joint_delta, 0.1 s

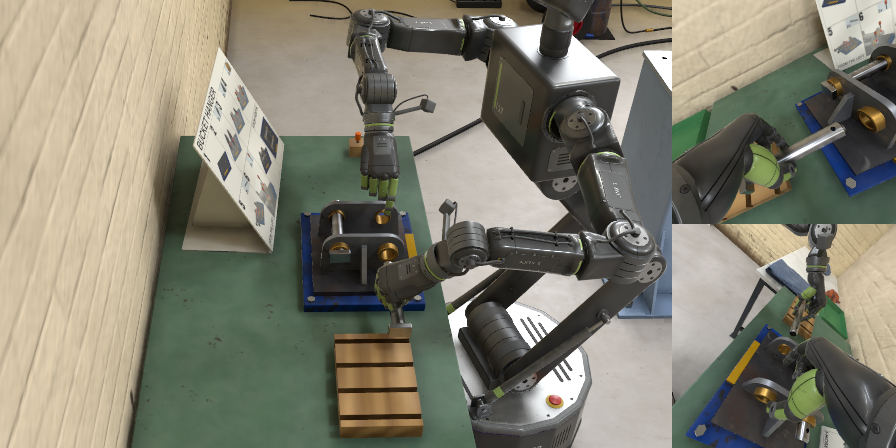R joints 97 9 -89 88 95 -55 3, 440 146 983, 0 1 -100, 23 97 1, 41, tips 15 8 124, 15 85 126, 6 44 74, -10 40 66, -22 39 60. L joints 60 75 -52 90 97 -63 0, 507 396 939, -7 -25 -97, -97 24 0, 9, tips 17 -29 124, 16 -63 126, 6 -45 63, -10 -43 56, -22 -42 51. Torso joints 362. Base. Camera 1008 1538 2072, -25 -75 -61, -96 29 3

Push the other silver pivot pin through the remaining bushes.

R488501493502488509500501t500500500i500500500m500500500r500500500l501500499 L498501500516499501514491t502479493i503522492m500500500r500500500l500500500 B500500500
